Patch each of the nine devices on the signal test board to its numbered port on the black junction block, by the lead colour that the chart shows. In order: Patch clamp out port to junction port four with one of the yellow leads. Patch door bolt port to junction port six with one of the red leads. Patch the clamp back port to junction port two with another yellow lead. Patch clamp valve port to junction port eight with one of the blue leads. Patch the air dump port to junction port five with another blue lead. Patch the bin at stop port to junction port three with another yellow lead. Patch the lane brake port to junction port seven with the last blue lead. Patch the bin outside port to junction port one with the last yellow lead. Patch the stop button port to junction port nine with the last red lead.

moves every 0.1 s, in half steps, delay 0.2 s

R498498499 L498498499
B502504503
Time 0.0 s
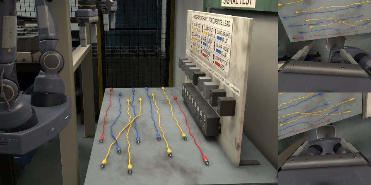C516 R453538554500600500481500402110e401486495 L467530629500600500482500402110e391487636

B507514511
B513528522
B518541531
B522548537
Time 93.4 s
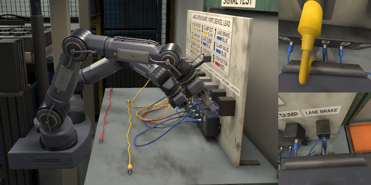C516 R563585500565576502503500400013e449533519 L560618571564577502503501400013e485564638

R502496501500500498512 L498498500500500498512
hold
L497498503498500500500
R500496502
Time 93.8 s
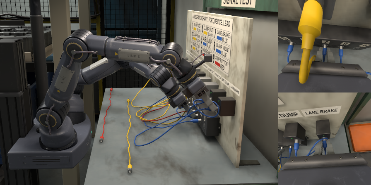C516 R563585500563577502503500400013e450534519 L560618571564577502503500400013e485564638

L499498502
hold
R494496501 L494496501
R473486500 L473486500
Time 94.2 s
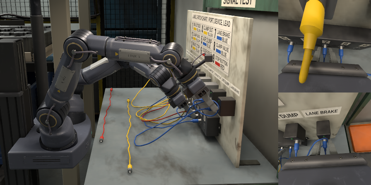C516 R563585500564577502503500400025e450534519 L560618571564577502503500400025e485564638

R451474499500502498500 L451470501
R428462499500504498500 L435442505500502498500
R419462499500508500503 L434420510500502498504
R421472496500518502500 L441406512500500500500e468454522
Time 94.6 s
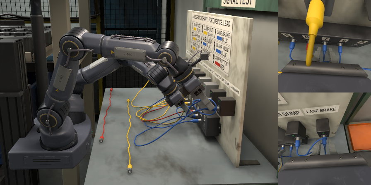C516 R558583499564577502503500400025e444531519 L555615571564577502503500400025e483560640

R427486495500528502504 L450400516e470460520
R437496493500532500500 L454402523500496502500e467460518
R441500494500532500500 L452402530500492500500e463458519
R447502492498532500500 L445418546500484500500
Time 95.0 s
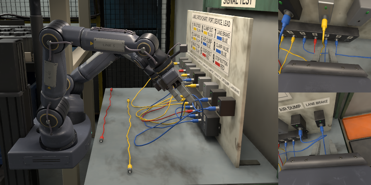C516 R542577498564577494490500401029e428526521 L543597573565576501503500400026e476549645

R451504491498532500500 L439436564500474500500
R453506493500532500500 L440462576500466500500
R453508493500534502500 L445484581500462500500
R455508492500534502500 L450500582500462500500e473480531
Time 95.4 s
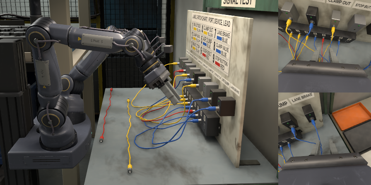C516 R530578496561576478467500406029e418525522 L532579582564576509514499401029e467540651

R455506492500532500500 L452508581500460500500
R455506494500530500500 L453514579500460502500
R453506495500532500500 L453514577500460502500
R453508493500532500500 L453514577500462500500
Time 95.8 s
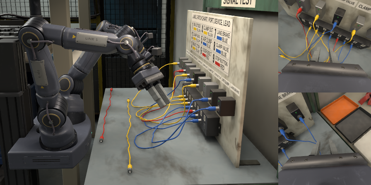C516 R521580494553577464445500417029e412525522 L521578599560576526541499409029e459535658

R455508492500532500500 L453514577500462500500
R455508492500532500500 L453512579500462502500e476492528
R455510492500532500500 L453512577500460502500
R455512492500532500500 L453514577500462500500
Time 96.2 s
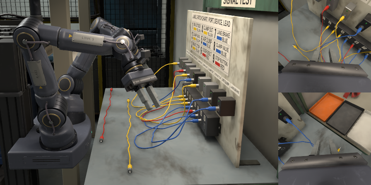C516 R511582492544577453427500432029e408525521 L511581616550576541565499424029e452531664

R457514492500532500500 L453514577500462500500
R457518492500532500500 L453514577500460502500
R461524491500532500500 L454516575500460502500
R463534490500532502500 L456524572500462500500
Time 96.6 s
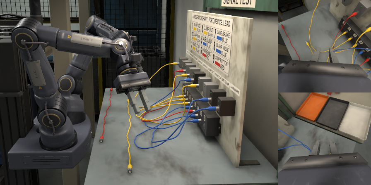C516 R502585490531577444413500451029e406525521 L501584632536576554584499445029e445529670

R465542490500532500500 L457536570500462500500
R471558490500530500500 L465554562500462500500
R479576489500530500500 L470572555500462500500e513508513
R489584488500524500500 L481590540500468500500
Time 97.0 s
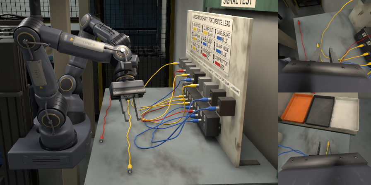C516 R494592488517577438404500473029e409525522 L492590648519576562596499471029e438527675

R493586489500520500500 L491600523500474500500
R496572493500516500500 L497586513500480500500
R497552495500512500500 L498562509500486500500
R498526499 L497532505
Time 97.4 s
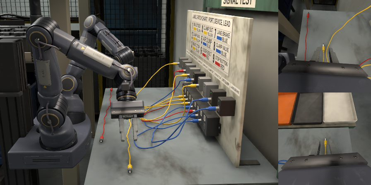C516 R491610485505577436400500492029e421525522 L487609657503576565600499496029e445530676

L496512501500498500500
L498500500
R498498500
L500498500
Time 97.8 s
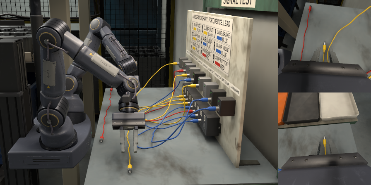C516 R491617485502577436400500498029e427526522 L487617658499576565600499502029e450532675

hold
R500498500
R502500500 L500498498
hold
hold
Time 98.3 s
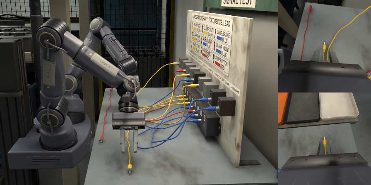C516 R492617485502577436400500497029e427526522 L487617657499576565600499502029e450533675

hold
R498514490500502500500 L496516519498500500494
R499534480 L496532536
R499544478500502500500 L495542540
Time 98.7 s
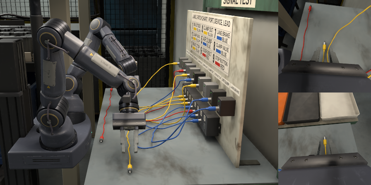C516 R492617484502577436400500497029e428526522 L488617657499576565600499502029e451533675

R499542486 L495542530
R498536492 L496540517
R498528499 L498532507e522516507
R498516500 L499520502e516512506
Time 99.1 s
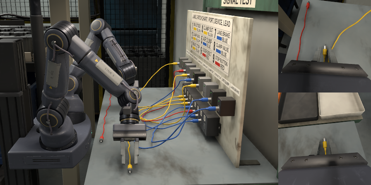C516 R492627480500577436400500499029e434527521 L487627665499577564600500502023e451534678

L498506500
hold
R498498500500502500471 L498504500499500502477
hold
hold
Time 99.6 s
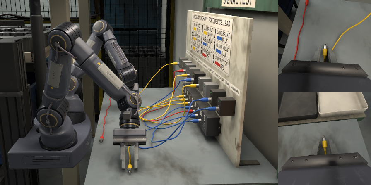C516 R492630480501577436400500499029e437528521 L487629665499576565600499502023e454536678

hold
hold
hold
hold
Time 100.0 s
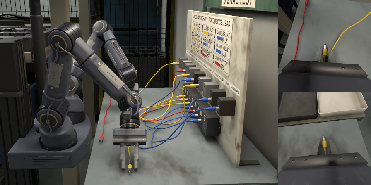C516 R492630480500577436400500500029e437528521 L487630665499577564600500502014e454536678

hold
hold
hold
hold
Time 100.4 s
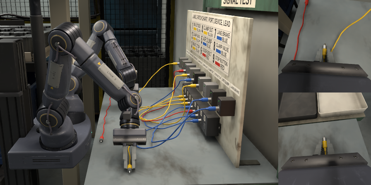C516 R492630480500577436400500500014e437528521 L487630665498577564600500502013e454536678

hold
R499470502500494500500 L498474500500504500500
R499440502500490500500 L498442500500508500500
R499410502500486498500 L498410499500512498500
R499394504500484500500 L500394498500516500500
R500386510500482500500 L504386501500522500500
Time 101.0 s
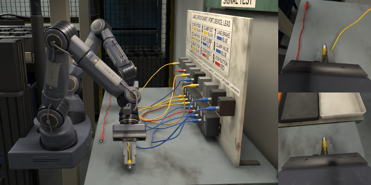C516 R492624480502577436400500496014e431527521 L487624665500577564600500499013e449533679

R503388522500480500500 L508390506500526498500
R508404543500478498500 L511420510500522498500
R514416567500476498500 L515446511501520498500
R520442586500476498500 L517464510501518498500
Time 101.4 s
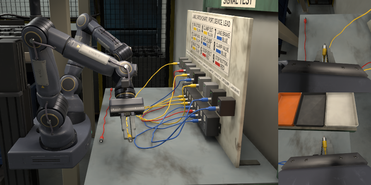C516 R492601483511577437402500483014e414525522 L488601665511577563599499484013e431527680

R524464599500476498500 L515468511500518498500
R524480607501476496500 L515474511500516498500
R524488607501478496500 L513480511499516496500
R524490609501478498500 L514482509499514496500
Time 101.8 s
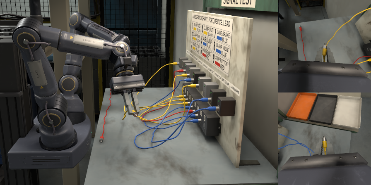C516 R496587500524577440406502465014e407525521 L492592667520577561595498470013e422525681

R524492609503478497500 L513484509500514498500
R526490611503476497500 L515486511500514498500
R524490609503476497500 L515488511499516496500
R524492607503478497500 L519488512499518496500
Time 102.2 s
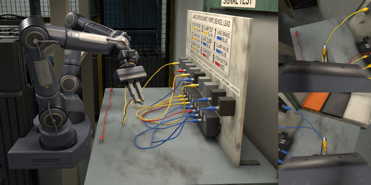C516 R502585523535576446413505450014e412525521 L495588669528577558592496460013e417525681

R524492609503478497500 L522486515497522497500
R524490607503478497500 L525486519497524497500
R524490607503478495500 L525488519497524497500
R524490607503478495500 L527488516497524497500
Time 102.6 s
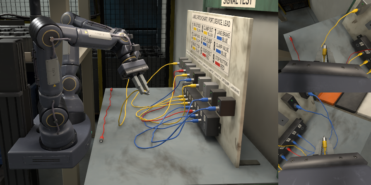C516 R507583547545577454423507436014e422524524 L499585672537577552585494448013e411525680

R524490609503478497500 L527488518497524497500
R524490607503478497500 L525490517497524497500
R524490607503476497500 L525490517497524497500
R524490607503476497500e553510543 L525490517497524497500
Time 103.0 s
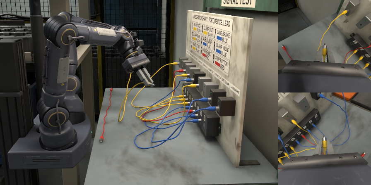C516 R513581571553576464435510425014e433524532 L506583676548577543574491434013e406524680

R524490609503476497500 L527490516497524497500
R524490607503478497500 L527490516497524497500
R524490609503478497500 L525488517497524497500
R524490609503478497500 L525488517497524497500
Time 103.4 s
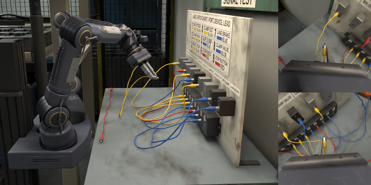C516 R518580594560576475449513415014e444526541 L511582680556577532561488422013e403524679

R523490606503478497500 L526492514497524497500
R523490606504476499500 L528492512495524497500
R524492607506476499500 L528492512496524499500
R524498607505478497500e536532563 L529492510498524499500
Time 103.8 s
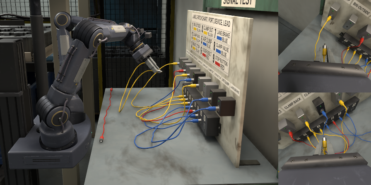C516 R524578618564576487463515408014e453529555 L518580684562576519546485412013e404524679

R526510607505476497500 L530494505497524497500
R527536594506476499500 L531498501495524497500
R525560578506476499500 L532500495496524499500
R521582555506480499500 L535506483496524499500
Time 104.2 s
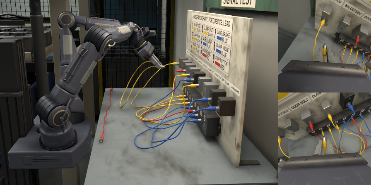C516 R529578642566576500479518404014e461536569 L524579686565576506529482406013e408524680

R518594531508484498500 L538512470493522498500
R516602517508486498500e532528496 L540520460493518498500
R519604510506488499500e536532497 L543522455496516499500
R533598509504490501500 L550520459496512501500
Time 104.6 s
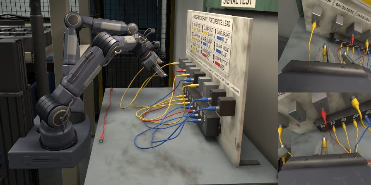C516 R534594655565575513494522403014e467543575 L532580683566575491512478403013e416525682

R547584507504490501500 L555512470496508499500
R556548503 L550506484498504499500
R551514500 L537500493
R530498497 L518496498
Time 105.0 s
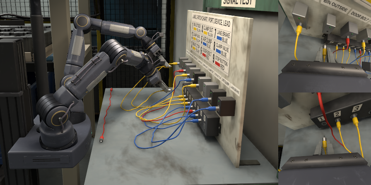C516 R542616658564574521502525403014e475551576 L543585676564574482503474403013e428527684

R510496498
L498498499
hold
hold
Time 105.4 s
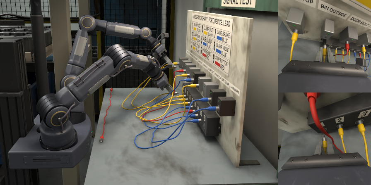C516 R549618658564574522503526403014e478555577 L549585675565574482503474404013e433529684

hold
R497498497
hold
hold
hold
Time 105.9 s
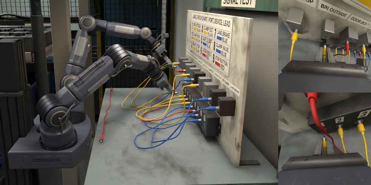C516 R549617658564574522503526403014e478555577 L549585675565574482503474404013e433529684

R518500498 L516496496
R534500498 L534494496
R538502497 L538496495e539518507
R528498497 L528496497
R520496499 L520496499
